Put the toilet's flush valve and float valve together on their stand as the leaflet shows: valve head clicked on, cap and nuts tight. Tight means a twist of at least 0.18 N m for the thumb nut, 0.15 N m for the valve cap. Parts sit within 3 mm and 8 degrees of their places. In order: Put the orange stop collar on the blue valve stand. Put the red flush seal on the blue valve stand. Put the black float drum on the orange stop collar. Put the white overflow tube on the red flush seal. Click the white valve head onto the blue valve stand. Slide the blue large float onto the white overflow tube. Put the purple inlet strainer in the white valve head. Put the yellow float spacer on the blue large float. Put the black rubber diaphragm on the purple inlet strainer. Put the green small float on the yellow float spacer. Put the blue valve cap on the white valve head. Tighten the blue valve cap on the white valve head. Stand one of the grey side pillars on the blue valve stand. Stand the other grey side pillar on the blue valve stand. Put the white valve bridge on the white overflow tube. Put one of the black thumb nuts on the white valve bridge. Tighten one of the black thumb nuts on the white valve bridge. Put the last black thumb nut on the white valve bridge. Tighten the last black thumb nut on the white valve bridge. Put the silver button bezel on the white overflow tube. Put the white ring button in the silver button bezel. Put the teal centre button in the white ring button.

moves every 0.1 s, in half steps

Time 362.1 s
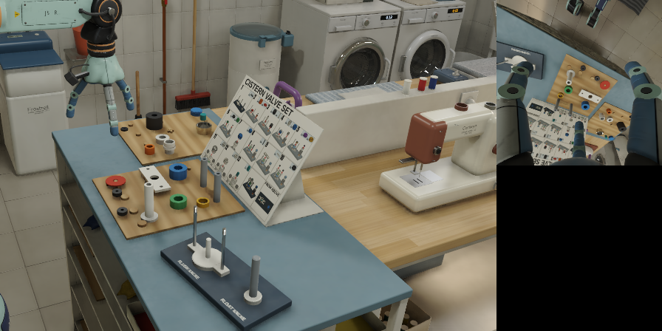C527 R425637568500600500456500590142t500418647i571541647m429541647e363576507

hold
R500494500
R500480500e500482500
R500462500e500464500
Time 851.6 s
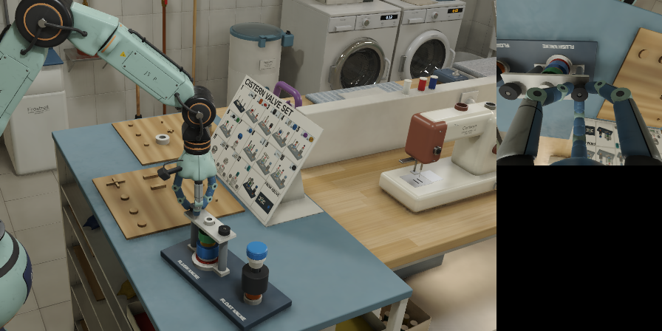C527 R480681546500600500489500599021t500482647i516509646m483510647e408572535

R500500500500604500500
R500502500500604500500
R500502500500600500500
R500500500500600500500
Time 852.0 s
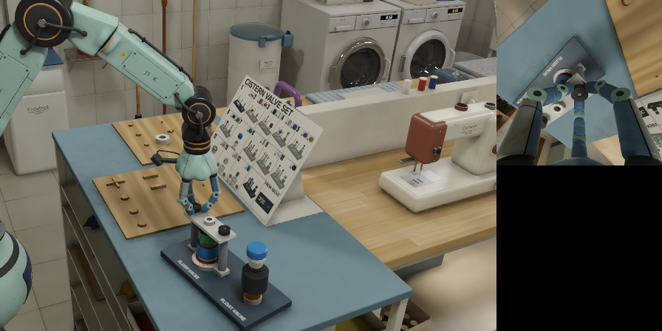C527 R480681546500600500554500584021t500482647i517509646m483510647e408572535

R500502500500602500500
R500502500500602500500
R500500500500600500500
R502500500500602500500
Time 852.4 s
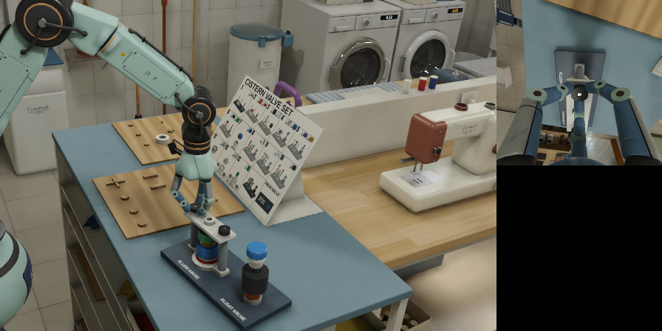C527 R480681546500600499599500514021t500482647i517509646m483510647e408572535

R502502500500600500500
R500502500500600500500
R500502498500602498500
R500500498500604498500
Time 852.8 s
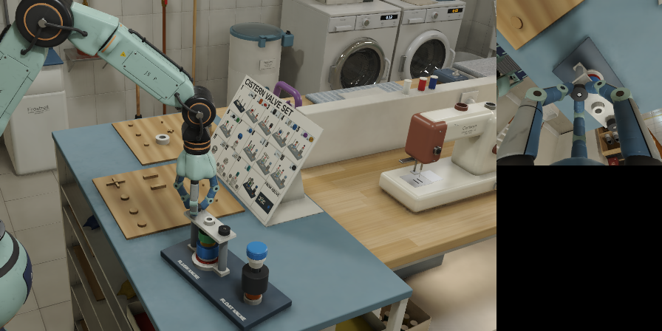C527 R480681546500600500581500441021t500482647i517509646m484509647e408572535

R500500500500602500500
R502502500500600500500
R502502498500600500500
R500502498500602500500
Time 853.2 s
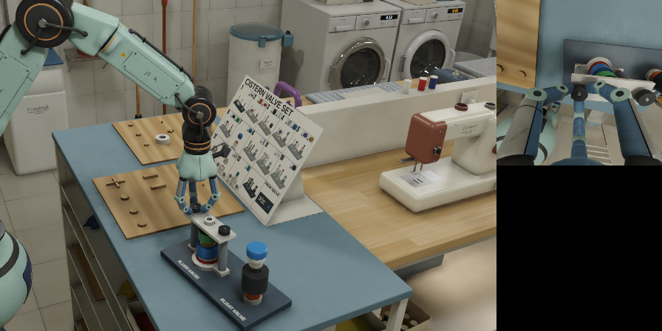C527 R480681546499600500517500401021t500482647i516509646m483509647e408572535

R500502498500602500500
R500500498500600500500
R500502500500600500500
R500502500500594500500
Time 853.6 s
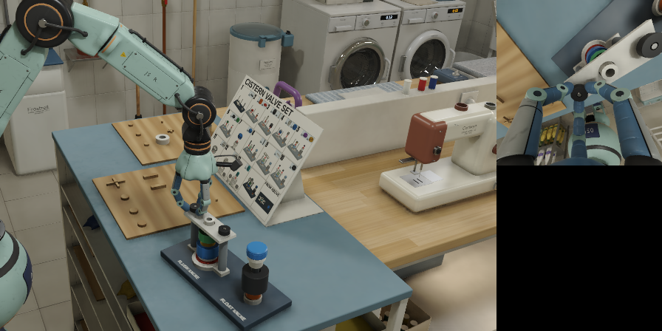C527 R480681546500600501452500412021t500482647i516509646m483509647e408572535

R500500498498582500500
R500502498498570500500
R500502500500554500500
R500500498500538500500
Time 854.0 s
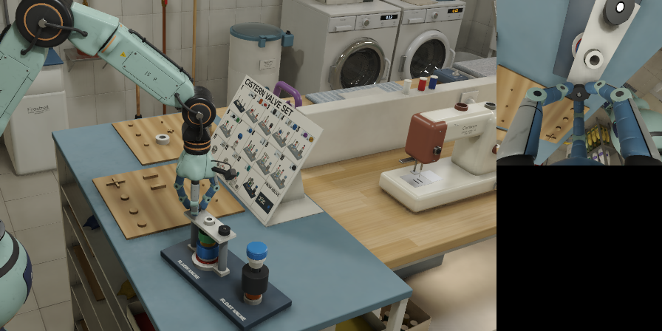C527 R480681545500600500412500452021t500482647i516509646m483509647e408572535

R500500498500524500500
R500502500500512500500
hold
Rt500511495i488493494m513492494
Rt500512494i487492492m515491492
hold
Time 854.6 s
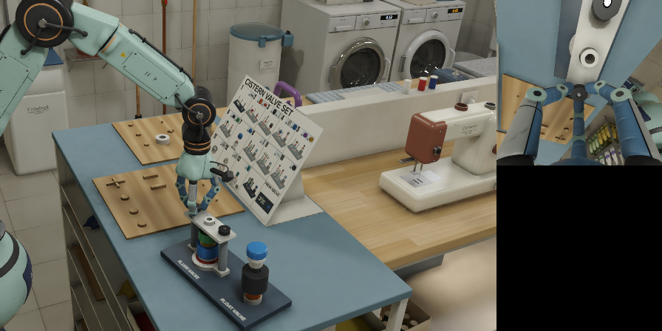C527 R480681545500600500409500459023t500481647i517510647m482509648e408572535

Rt500506498i493496497m508495497
Rt500500501i500500501m500500501
Rt500498500i502501500m498501500
Rt500496500i503502500m496502500
Rt500495499i504503499m496502499
Ri503502500m497502499
Rm499501499
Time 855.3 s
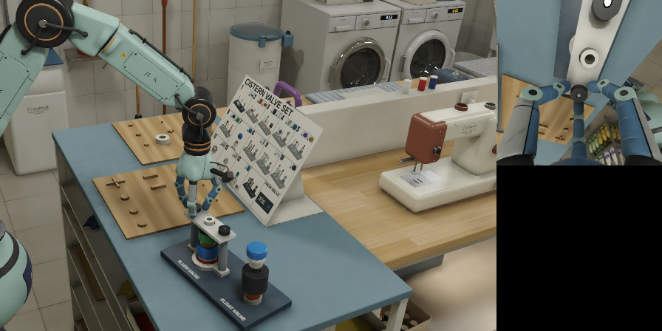C527 R480682545500600500409500459032t500476647i520512646m478511647e408572535

Rt500500499
R500498500500496500500t500501500m501500500
R500498498500488500500
R500500498500480500500
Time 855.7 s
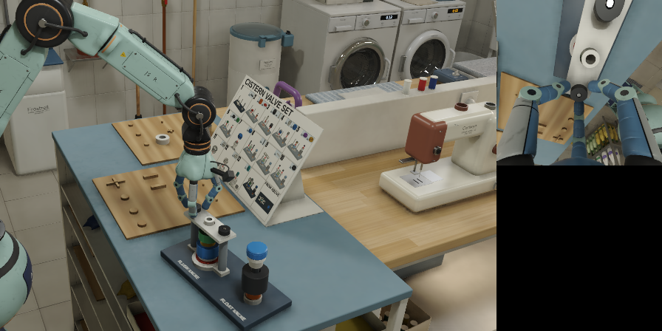C527 R480681545500600500411500455032t500476646i521512646m479512647e408572535

R498500500500470500500
R498500500500458500500
R500500500500444500500
R502500500500426500500
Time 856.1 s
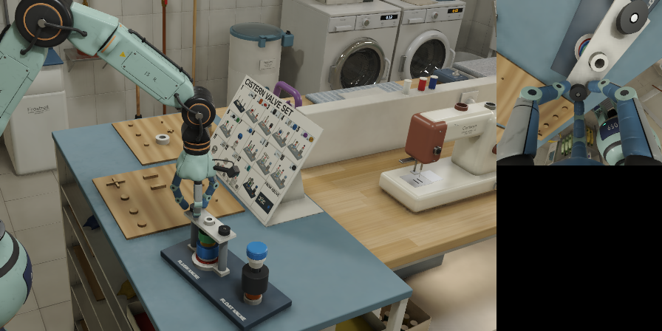C527 R480681545500600500429500430032t500476647i521512646m479512647e408572535

R502500502500410500500
R500500502500400500500
R500500500500396500500
R500498500500396500500
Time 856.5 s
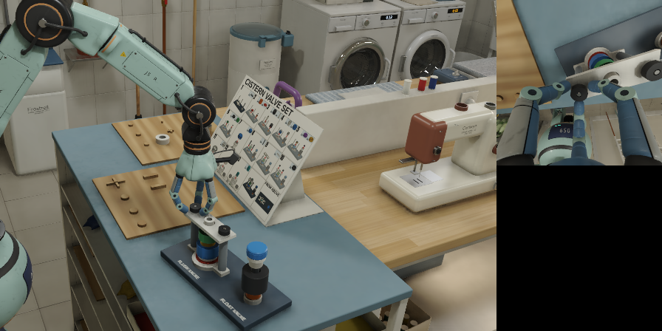C527 R480681546500600500494500400032t500476647i521512646m479512647e408572535

R498500500500396500500
R498500500500396500500
R500500498500396500500
R500500498500394500500
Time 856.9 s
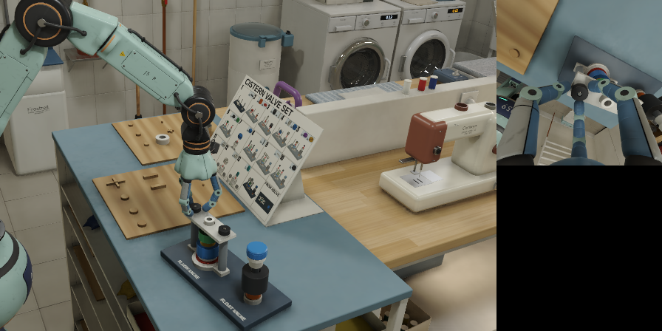C527 R480681546500600500566500425032t500476647i521512646m479512647e408572535

R500500500500396500500
R500500500500398502500
R500500500500396502500
R500500500500396500500
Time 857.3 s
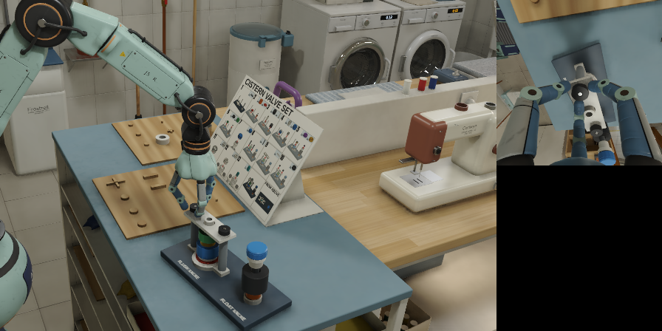C527 R480681546500600500600500494032t500476647i521512646m479512647e408572535

R500500500500396500500
R500500500500396500500
R500500500500398500500
R500500502500396500500
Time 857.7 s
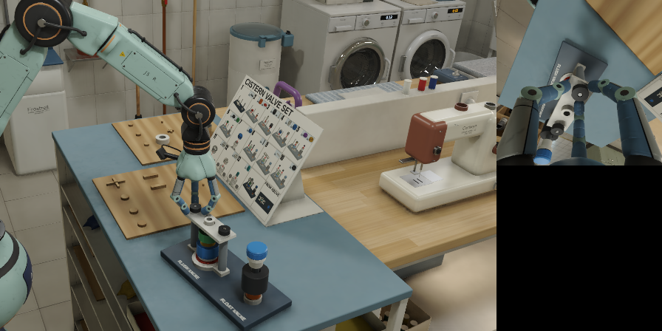C527 R480681545500600500574500567032t500476647i521512646m479512647e408572535

R500498502500396500500
R500498500500396500500
R502500500500396500500
R502502500500396500500
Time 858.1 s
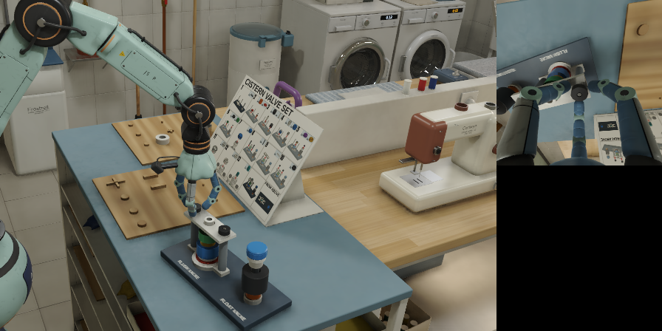C527 R480681546500600500504500600032t500476647i521512646m479512647e408572535

R500500498500398500500
R500500498500394500500
R500500500500396500500
R500502500498406500500
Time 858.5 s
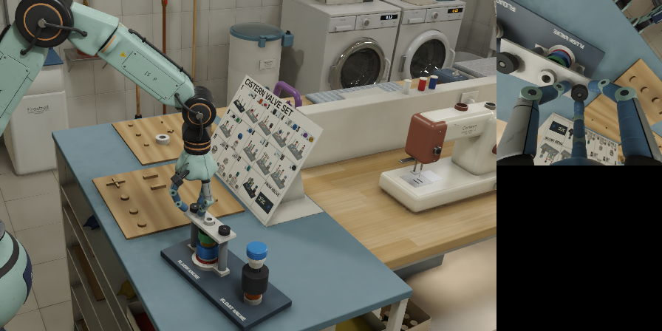C527 R480681545500600500433500574032t500476647i521512646m479512647e408572535

R500500500500416500500
R500500500500434500500
R500500500500452500500
R500500500500466500500
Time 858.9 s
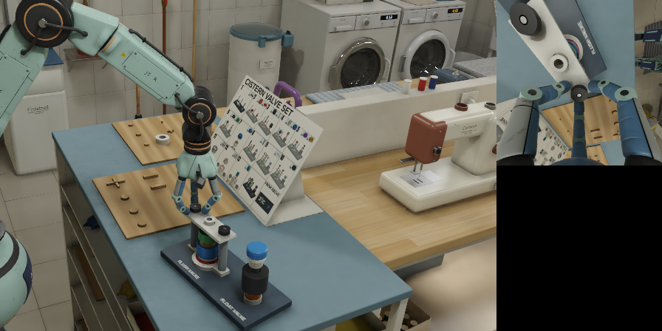C527 R480681545500600500405500531032t500476647i521512646m479512647e408572535

R500500500500478500500
R500500500500488500500
hold
hold
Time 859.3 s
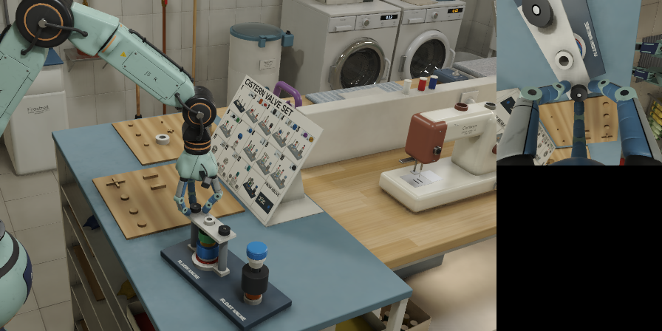C527 R480681545500600500402500520032t500476647i521512646m479512647e408572535

Rt500505500i496497500m505498500
hold
Rt500505500i496497500m505497500
Rt500505500i496498500m501499500
Rt500505498i494496497m507496497
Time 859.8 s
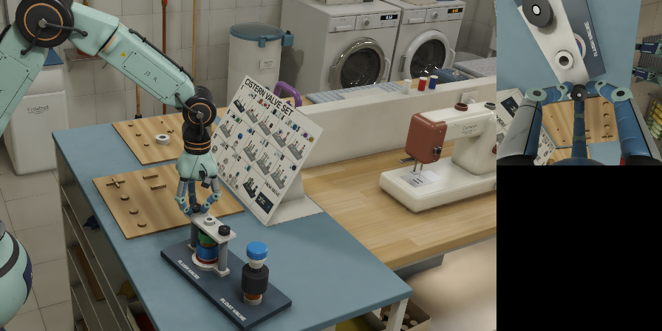C527 R480681545500600500402500520024t500481647i517510647m482511647e408572535

Rt500515492i481489489m520488488
Rt500519489i476486484m526485483
hold
hold
Rm524485485
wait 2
R500498500500504498500
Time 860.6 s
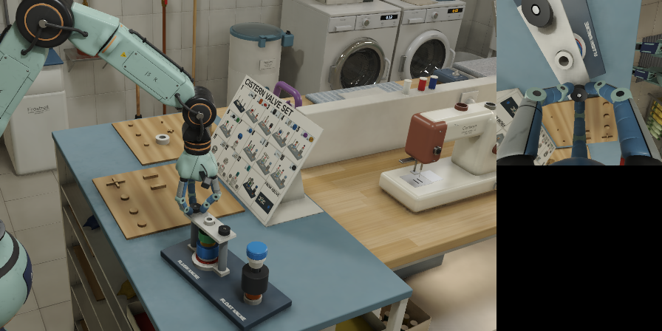C527 R480681545500600500402500520020t500483646i516509646m484510646e408572535

R500500500500512498500
R500500500500524500500
R500500500500536502500
R500502500500550500500
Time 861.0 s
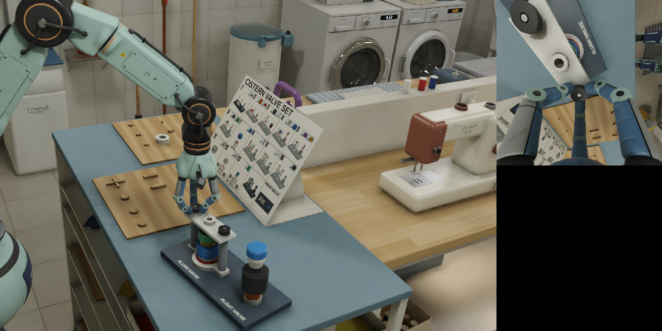C527 R480681545500600500407500537020t500482646i516509646m485511646e408572535

R500502500500562500500i477488486m522484485
R500502500500576500500t500519490i475487484m523483484
R500502500500586500500t500518491i477488486m522484485
R500502500500588500500t500520489i474485483m525482482
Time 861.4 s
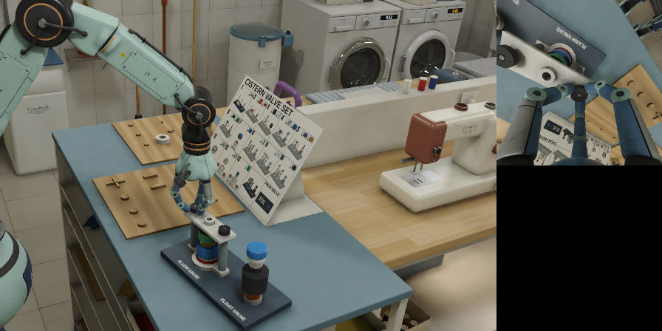C527 R480681545500600500440500580020t500482646i516509646m485511646e408572535

R500502500500592500500t500523487i472484480m528480479
R500502500500590500500t500525485i469482477m530479476
R500500498500586500500
R500500498500580500500
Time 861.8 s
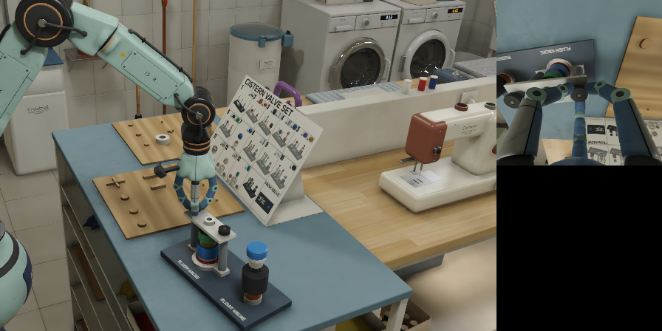C527 R480682546500600500503500600020t500483646i515509646m485511646e408572535

R500502498500572500500
R500502498500562500500
R500502498500552500500
R500502498500544500500
